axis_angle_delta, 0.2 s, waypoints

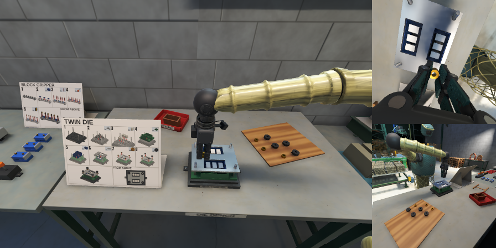R 571 -75 172, 0 -1 -100, -100 5 0, 17. Base. Camera 137 -1 659, 79 -1 -62, -1 -100 0

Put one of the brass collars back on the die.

position: -0.6 2.7 -0.1; rotation: 0.85 -0.26 0.45 0.5; gripper: 1.2
base: 0.1 0.0 0.0
